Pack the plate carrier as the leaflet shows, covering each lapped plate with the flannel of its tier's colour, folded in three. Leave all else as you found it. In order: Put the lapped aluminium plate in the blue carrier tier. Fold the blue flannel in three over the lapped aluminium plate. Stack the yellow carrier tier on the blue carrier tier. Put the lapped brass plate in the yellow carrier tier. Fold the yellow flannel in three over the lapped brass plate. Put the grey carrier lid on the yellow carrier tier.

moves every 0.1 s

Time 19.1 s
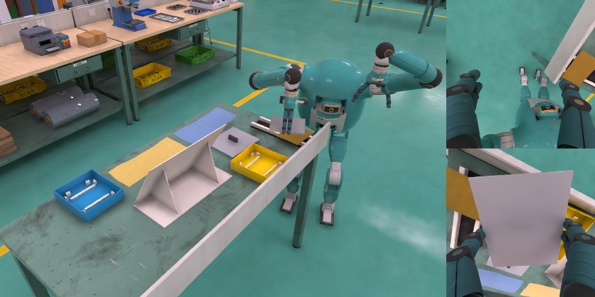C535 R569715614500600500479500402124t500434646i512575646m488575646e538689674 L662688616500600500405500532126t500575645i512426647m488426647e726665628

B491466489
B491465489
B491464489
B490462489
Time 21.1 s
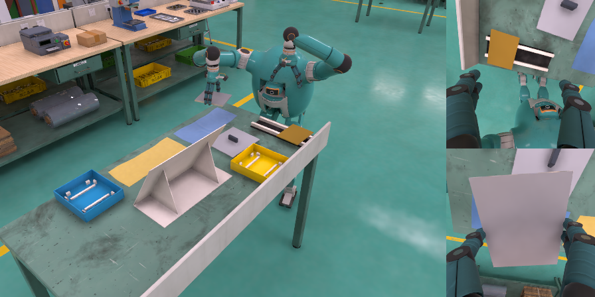C535 R480715683500600500462500407124t500434646i512575646m488575646e460689747 L572688669500600500412500548126t500575645i512426647m488426647e638664669

B491464489
B491465490
B491466490
B491467490
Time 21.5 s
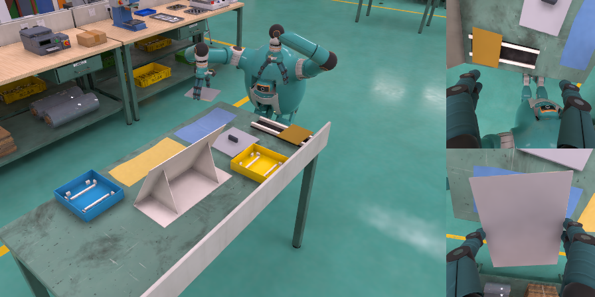C535 R466715697500600500459500409124t500434646i512575646m488575646e448689762 L557688680500600500414500551126t500575645i512426647m488426647e623664678

B492469490
B493470491
B493472491
B493473492
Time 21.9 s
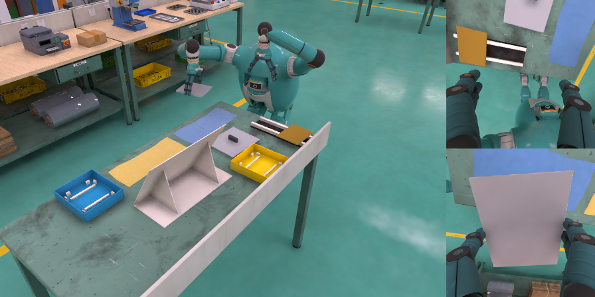C535 R454715710500600500457500410124t500434646i512575646m488575646e437689775 L544688690500600500415500553126t500575645i512426647m488426647e610664686

B494475492
B494477493
B495479494
B495481494
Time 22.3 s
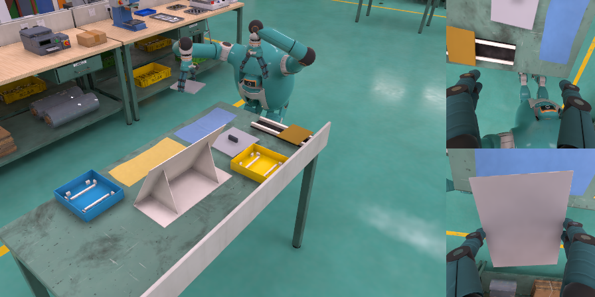C535 R444715720500600500455500411124t500434646i512575646m488575646e429689785 L534688698500600500416500555126t500575645i512426647m488426647e600664693

B496483495
B496485495
B497487496
B497489497
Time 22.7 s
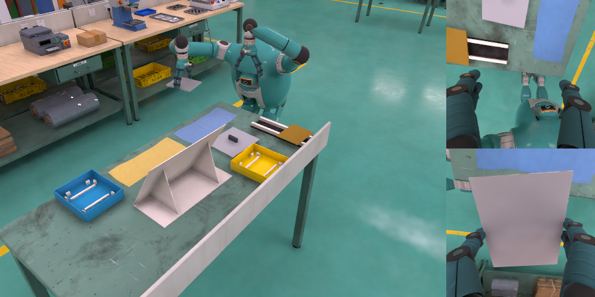C535 R438715726500600500453500412124t500434646i512575646m488575646e424689792 L528688703500600500417500556126t500575645i512426647m488426647e594664697

B498491498
B498494498
B499496498
hold
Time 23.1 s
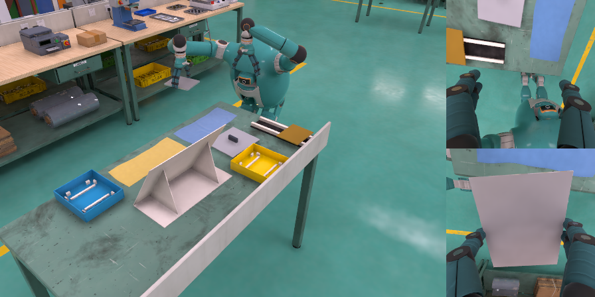C535 R436715729500600500453500412124t500434646i512575646m488575646e422689795 L525688706500600500418500557126t500575645i512426647m488426647e591664699

hold
hold
hold
hold
hold
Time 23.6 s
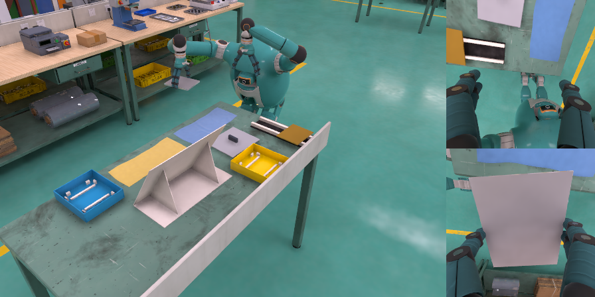C535 R436715729500600500453500412124t500434646i512575646m488575646e422689795 L525688705500600500418500557126t500575645i512426647m488426647e591664699

B498500499
B496500499
B496500499
hold
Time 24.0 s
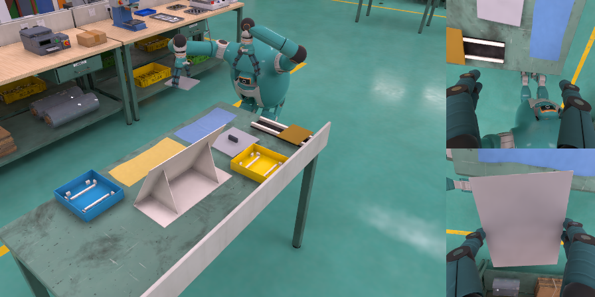C535 R436715731500600500453500412124t500434646i512575646m488575646e423689797 L526688707500600500418500557126t500575645i512426647m488426647e591664700

Rt500538501m500477506 B499498503
B500496507
B500493511
B499491515
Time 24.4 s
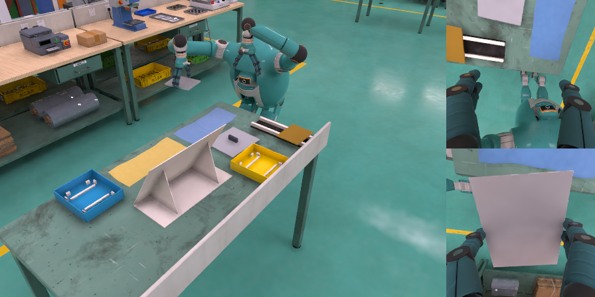C535 R437715730500600500454500411124t500434646i512575646m488575646e422689795 L527688707500600500417500555126t500575645i512426647m488426647e592665702

B499488518
B499486522
B499484525
B499482529
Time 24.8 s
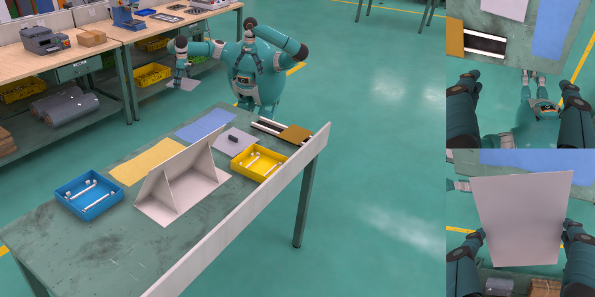C535 R438715726500600500460500408124t500434646i512575646m488575646e420689791 L529688709500600500413500550126t500575645i512426647m488426647e595665709

B499480532
B499478536
B499476538
B500474541
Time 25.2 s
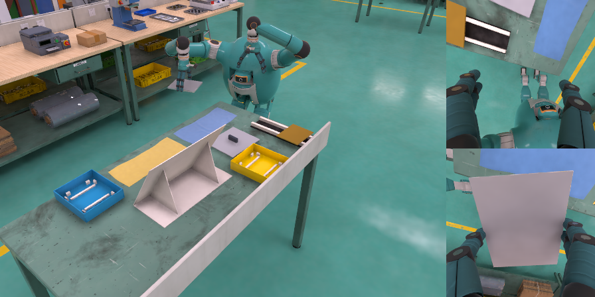C535 R441715720500600500470500405124t500434646i512575646m488575646e416689783 L534688713500600500409500541126t500575645i512426647m488426647e599665719

B500472544
B499470547
B499469550
B499467552
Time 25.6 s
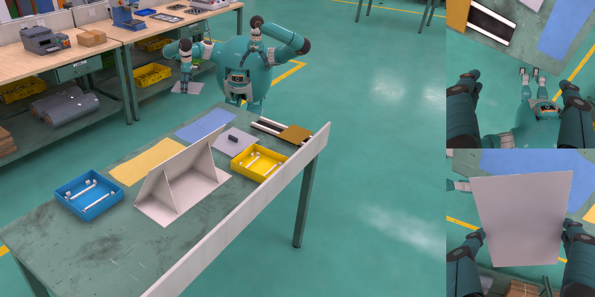C535 R446715713500600500483500401124t500434646i512575646m488575646e412689771 L538688719500600500404500528126t500575645i512426647m488426647e603665734

B499466554
B499465556
B499463558
B499462559
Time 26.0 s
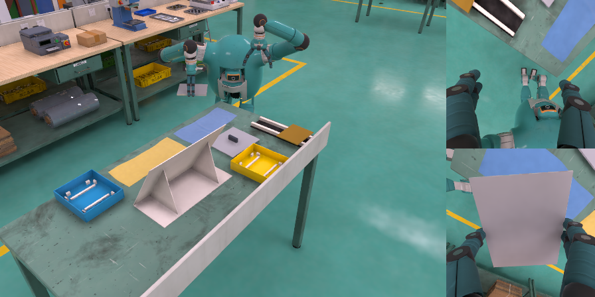C535 R453715706500600500500500400124t500434646i512575646m488575646e410689757 L543688726500600500401500511126t500575645i512426647m488426647e604665752

B499461561
B500461562
B500460563
B499460564
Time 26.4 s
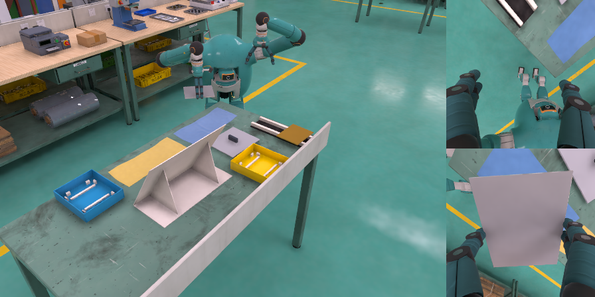C535 R462715699500600500518500402124t500434646i512575646m488575646e410689742 L547688736500600500400500493126t500575645i512426647m488426647e602665772

B499459565
B500459565
B500459566
B499459565
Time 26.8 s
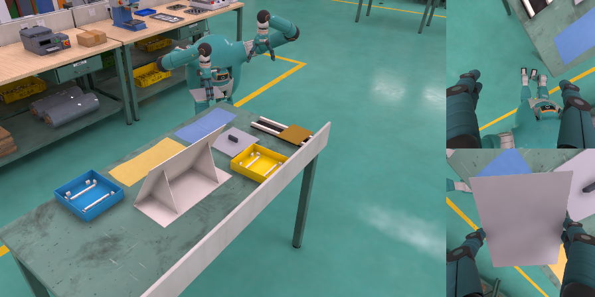C535 R473715693500600500537500407124t500434646i512575646m488575646e414689725 L549688746500600500404500474126t500575645i512426647m488426647e596665792

B499459565
B499459564
B500459564
B500461562
